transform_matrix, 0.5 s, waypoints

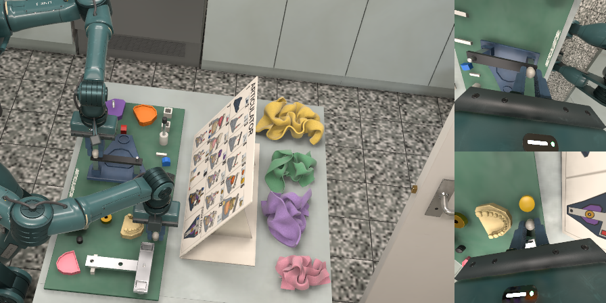R 579 -187 27, 0 0 -100, 100 1 0, 18. L 396 0 107, 0 -1 -100, -100 0 0, 18. Base. Camera 672 -1226 1543, 4 66 -75, 99 6 10
right matrix: -0.006 1.000 0.003 0.579 1.000 0.006 0.001 -0.187 0.001 0.003 -1.000 0.027; gripper: 0.018
left matrix: 0.002 -1.000 0.000 0.396 -1.000 -0.002 -0.010 0.000 0.010 0.000 -1.000 0.107; gripper: 0.018
base: 0.000 0.000 0.000

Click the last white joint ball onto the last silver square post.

right matrix: -0.008 1.000 0.004 0.580 1.000 0.008 0.001 -0.187 0.001 0.004 -1.000 0.027; gripper: 0.000
left matrix: 0.003 -1.000 -0.004 0.396 -1.000 -0.002 -0.003 0.001 0.003 0.004 -1.000 0.106; gripper: 0.000
